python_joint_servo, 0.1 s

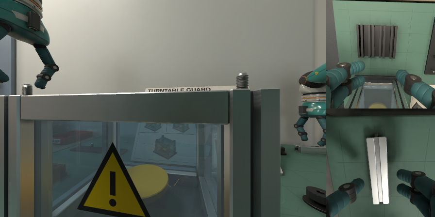R joints 100 97 -106 47 -58 78 -9, 419 -717 52, 0 0 -100, -91 42 0, 46, tips 0 -32 145, 12 31 146, -12 31 147. L joints 131 69 -84 94 -65 98 26, 498 194 237, -1 0 -100, 88 -48 -1, 43, tips 0 31 145, 12 -30 146, -12 -30 146. Torso joints 419. Base. Head -17 0. Camera 187 -27 173, 96 -30 0, -30 -96 0
right.servo_j([1.748, 1.694, -1.852, 0.815, -1.018, 1.364, -0.157])
right.gripper.move(0.046)
right.move_thumb(0.000, -0.032, 0.145)
right.move_index(0.012, 0.031, 0.146)
right.move_middle(-0.012, 0.031, 0.147)
left.servo_j([2.290, 1.208, -1.467, 1.636, -1.134, 1.713, 0.446])
left.gripper.move(0.043)
left.move_thumb(0.000, 0.031, 0.145)
left.move_index(0.012, -0.030, 0.146)
left.move_middle(-0.012, -0.030, 0.146)
torso.move(0.419)
base.move(0.000, 0.000, 0.000)
head.move(-0.300, 0.000)

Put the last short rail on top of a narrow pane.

right.servo_j([1.734, 1.687, -1.852, 0.805, -1.008, 1.357, -0.164])
left.gripper.move(0.044)
left.move_index(0.012, -0.029, 0.146)
left.move_middle(-0.012, -0.029, 0.146)
head.move(-0.297, 0.000)
